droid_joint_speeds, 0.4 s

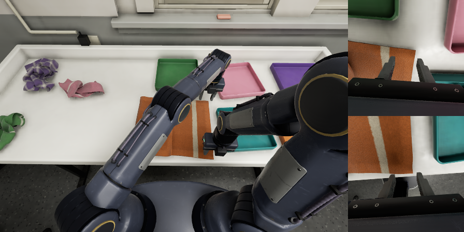R joints -56 26 -50 138 8 27 4, 288 -154 57, 0 6 -100, -4 -100 -6, 45. L joints -38 89 -15 20 -4 86 34, 577 -161 49, -1 7 -100, -4 -100 -7, 46. Torso joints 529. Base. Head 0 56. Camera 44 -2 681, 56 0 -83, 0 -100 0

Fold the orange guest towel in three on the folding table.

[0.05, 0.03, 0.05, 0.00, 0.03, -0.04, -0.03, 0.59, 0.01, 0.04, 0.00, -0.06, 0.00, 0.02, 0.00, 0.58, 0.000, 0.000, 0.000, 0.000, 0.00, 0.00]
